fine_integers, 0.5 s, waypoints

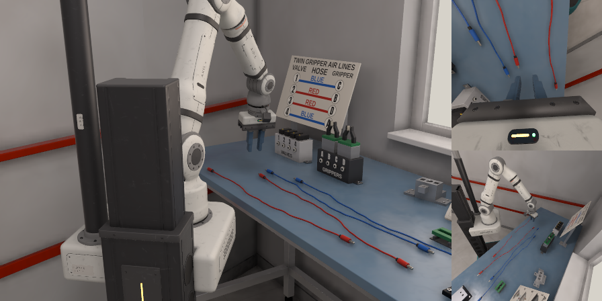R 507 -128 112, 18 11 -98, -49 87 1, 24. Base. Camera -984 -329 539, 94 19 -28, 19 -98 -2
50679,-12820,11234,-7355,28395,960,2403,0,0,0

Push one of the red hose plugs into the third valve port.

51853,-15670,5357,-8651,27652,1136,2403,-1,0,0
